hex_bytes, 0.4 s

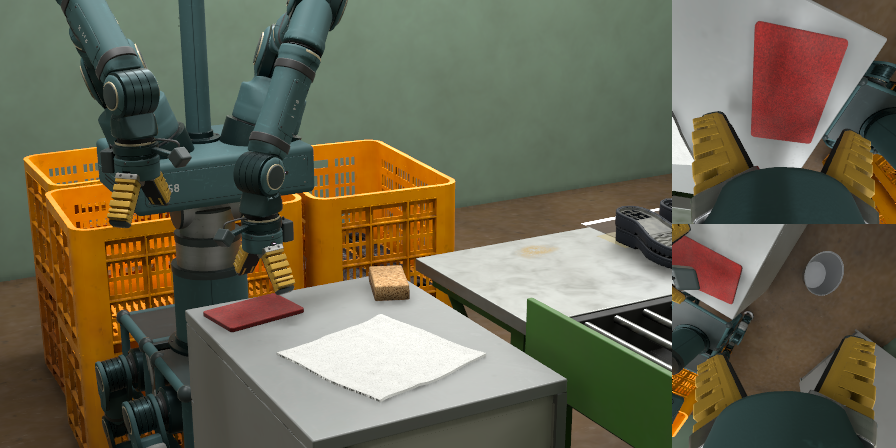R -319 500 1697, 0 100 0, -33 0 -94, 87. L -139 667 1831, 0 100 0, -59 0 81, 87. Camera 722, -1 29 96, 100 2 0

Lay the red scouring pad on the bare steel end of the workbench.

80080080080080080000A8C184291B801801824009
